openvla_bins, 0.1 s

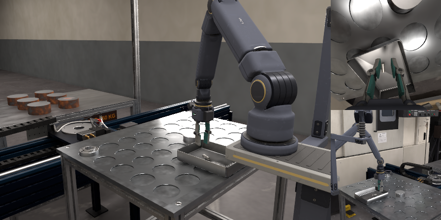R 143 118 1122, 1 97 25, 90 -12 43, 26. Camera 456, -1 -97 -25

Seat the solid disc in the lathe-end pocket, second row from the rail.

125 123 145 128 130 128 176
